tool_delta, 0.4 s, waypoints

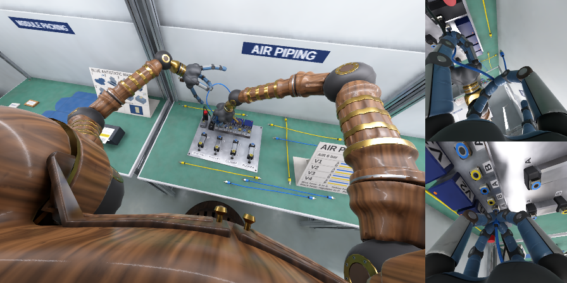R 33 780 612, -31 93 21, -94 -27 -20, 9, tips 0 -15 178, 15 0 178, 1 14 177, -14 0 177. L -4 563 695, 80 60 9, -23 16 96, 0, tips 0 9 164, 116 0 177, 0 -8 164, -116 0 177. Base. Camera 871, 0 86 50, 100 0 0

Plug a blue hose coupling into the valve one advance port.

R501498508500500500491t501522486i467496476m497472480r529502480 L500500500500500500500t500481482i500500500m500529472r500500500 B500500500
